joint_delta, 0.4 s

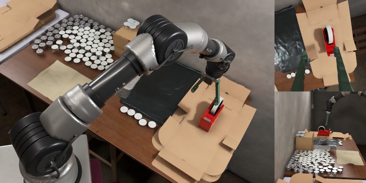R joints 66 59 -2 69 7 47 -23, 320 -623 169, 8 -8 -99, -75 -66 -1, 96. Torso joints 263. Camera -337 -128 1042, 63 -18 -76, -20 -98 7

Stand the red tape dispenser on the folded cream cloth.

R543574501366498558468500
